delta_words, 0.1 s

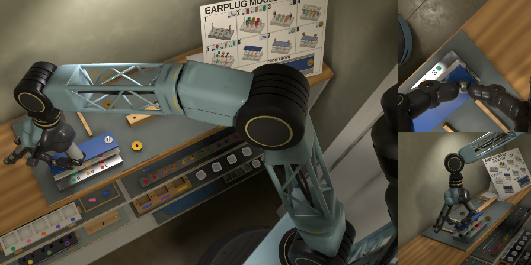R -244 1013 475, -6 99 -11, -97 -3 24, 12, tips 0 -20 158, 30 105 172, 0 15 160, -30 107 171. Camera 1108, 11 86 50, 99 -12 0

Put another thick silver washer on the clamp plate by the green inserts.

R down 1 tipaway 0 close 12t500504498i500507495m500495497r500505497
